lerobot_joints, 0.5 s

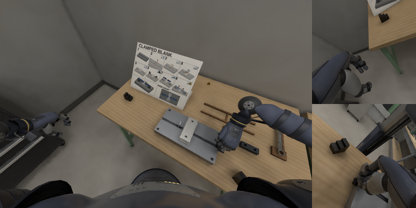R joints 22 74 -43 117 105 -93 -114, 274 -315 58, -1 6 -100, -86 51 4, 0, tips 15 39 124, 24 50 125, 6 55 125, -10 42 57, -21 42 52. L joints 90 113 -110 129 68 -38 14, 350 430 111, 0 0 -100, -99 17 0, 32, tips 15 -24 124, 24 -71 125, 6 -71 125, -10 -40 66, -21 -39 59. Torso joints 760. Base. Camera 124 -1 602, 59 -1 -80, -1 -100 0
{"right_j1.pos": 22.0, "right_j2.pos": 74.5, "right_j3.pos": -42.5, "right_j4.pos": 117.5, "right_j5.pos": 104.8, "right_j6.pos": -93.1, "right_j7.pos": -114.3, "right_grip.pos": 0, "right_thumb_x.pos": 14.8, "right_thumb_y.pos": 38.5, "right_thumb_z.pos": 124.3, "right_index_x.pos": 24.1, "right_index_y.pos": 50.2, "right_index_z.pos": 125.2, "right_middle_x.pos": 5.6, "right_middle_y.pos": 54.6, "right_middle_z.pos": 125.3, "right_ring_x.pos": -9.8, "right_ring_y.pos": 42.0, "right_ring_z.pos": 57.2, "right_little_x.pos": -21.2, "right_little_y.pos": 41.5, "right_little_z.pos": 52.0, "left_j1.pos": 90.2, "left_j2.pos": 112.7, "left_j3.pos": -110.2, "left_j4.pos": 129.2, "left_j5.pos": 68.2, "left_j6.pos": -38.2, "left_j7.pos": 13.8, "left_grip.pos": 33, "left_thumb_x.pos": 15.0, "left_thumb_y.pos": -23.6, "left_thumb_z.pos": 123.9, "left_index_x.pos": 24.1, "left_index_y.pos": -70.7, "left_index_z.pos": 125.0, "left_middle_x.pos": 6.3, "left_middle_y.pos": -70.6, "left_middle_z.pos": 124.7, "left_ring_x.pos": -9.6, "left_ring_y.pos": -39.8, "left_ring_z.pos": 65.7, "left_little_x.pos": -21.0, "left_little_y.pos": -38.5, "left_little_z.pos": 59.4, "t1.pos": 759.8, "forward.pos": 0.0, "left.pos": 0.0, "turn_left.pos": 0.0}

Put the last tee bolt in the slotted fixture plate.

{"right_j1.pos": 23.8, "right_j2.pos": 73.1, "right_j3.pos": -43.8, "right_j4.pos": 117.3, "right_j5.pos": 105.8, "right_j6.pos": -90.2, "right_j7.pos": -115.8, "right_grip.pos": 1, "right_thumb_x.pos": 14.6, "right_thumb_y.pos": 44.8, "right_thumb_z.pos": 122.4, "right_index_x.pos": 22.7, "right_index_y.pos": 48.0, "right_index_z.pos": 123.7, "right_middle_x.pos": 5.5, "right_middle_y.pos": 50.2, "right_middle_z.pos": 123.3, "right_ring_x.pos": -9.9, "right_ring_y.pos": 42.1, "right_ring_z.pos": 56.9, "right_little_x.pos": -20.8, "right_little_y.pos": 41.6, "right_little_z.pos": 52.0, "left_j1.pos": 90.2, "left_j2.pos": 112.7, "left_j3.pos": -110.3, "left_j4.pos": 129.2, "left_j5.pos": 68.2, "left_j6.pos": -38.1, "left_j7.pos": 13.8, "left_grip.pos": 33, "left_thumb_x.pos": 15.2, "left_thumb_y.pos": -24.0, "left_thumb_z.pos": 123.9, "left_index_x.pos": 24.5, "left_index_y.pos": -70.2, "left_index_z.pos": 125.5, "left_middle_x.pos": 6.1, "left_middle_y.pos": -71.0, "left_middle_z.pos": 124.7, "left_ring_x.pos": -9.6, "left_ring_y.pos": -39.7, "left_ring_z.pos": 65.5, "left_little_x.pos": -20.7, "left_little_y.pos": -38.7, "left_little_z.pos": 58.7, "t1.pos": 759.9, "forward.pos": 0.0, "left.pos": 0.0, "turn_left.pos": 0.0}
